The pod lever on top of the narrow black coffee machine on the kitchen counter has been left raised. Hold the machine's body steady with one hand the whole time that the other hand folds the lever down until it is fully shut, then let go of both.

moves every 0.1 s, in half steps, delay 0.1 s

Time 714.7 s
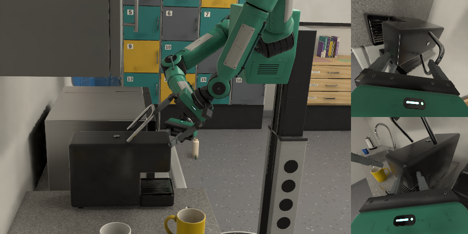C518 R494632588448521418416500554039e501594720 L494610575432572514427432492110e573488564

L472464504502500478500
L473470501501498481500e607604424
L476476502501500486500e570596440
L481482503501500488500e523560467
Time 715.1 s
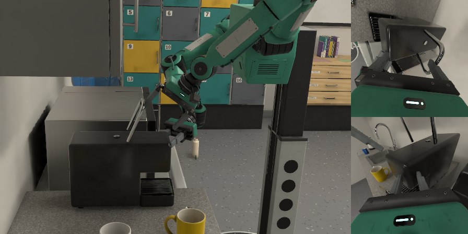C518 R494632588447521418416500554040e501594720 L488604575443580515418443491110e591502553

L485488506500500491500e500526487
R492498502 L490492507e496516493
L497496504e498510496
Le498510496
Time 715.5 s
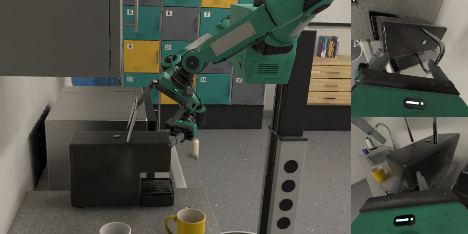C518 R494632588448521417416500554040e501594720 L486603575446583515416447491110e591505552

L501498502500500500500
hold
hold
hold
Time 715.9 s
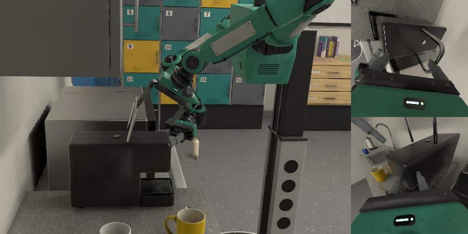C518 R494632588448521417416500554040e501593720 L486603575446583515416447491110e591505551

hold
L501500502
L499500503
hold
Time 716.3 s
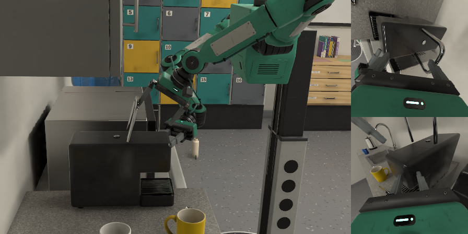C518 R494632588448521417416500554040e501593720 L486603575446583515416447491110e591505551

hold
hold
L508490502500500500460
L513478500500500500460
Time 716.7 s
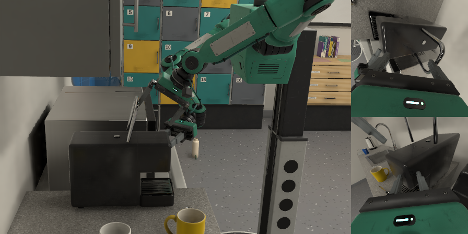C518 R494632588448521417416500554040e501593720 L486603575446583515416447491110e591505551

L514458497497500499460
L507444496497498499460e523478513
L493440499497498499467
L478444501496498500500
